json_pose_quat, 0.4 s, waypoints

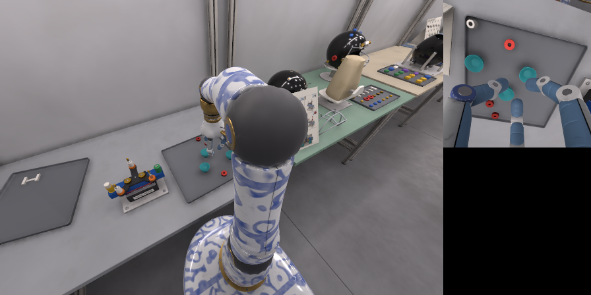R 417 -89 168, 0 1 -100, 25 97 1, 27, tips 0 -22 147, 19 11 147, -19 11 146. Base. Head -30 47. Camera 9 111 657, 59 -34 -73, -50 -87 0
{"arm": {"position": [0.417, -0.089, 0.168], "rotation": [0.001, 0.127, 0.992, 0.004], "gripper": 0.027, "thumb": [0.000, -0.022, 0.147], "index": [0.019, 0.011, 0.147], "middle": [-0.019, 0.011, 0.146]}, "base": [0.000, 0.000, 0.000], "head": [-0.524, 0.819]}

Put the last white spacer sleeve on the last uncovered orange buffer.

{"arm": {"position": [0.387, -0.155, 0.147], "rotation": [-0.001, 0.342, 0.940, -0.001], "thumb": [0.000, -0.021, 0.146], "index": [0.018, 0.011, 0.146], "middle": [-0.018, 0.011, 0.147]}}
